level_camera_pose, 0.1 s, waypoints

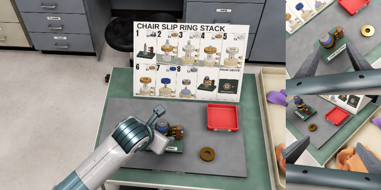R 417 822 459, -52 67 53, 82 23 52, 128. L 14 868 537, 29 81 52, 80 9 -59, 69. Camera 1013, -4 78 63, 100 5 0
R604706365448567553582523552128 L504717384529581552580509441069

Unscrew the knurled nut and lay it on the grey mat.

R604705365448567553582523552128 L505713390524591534565510425063
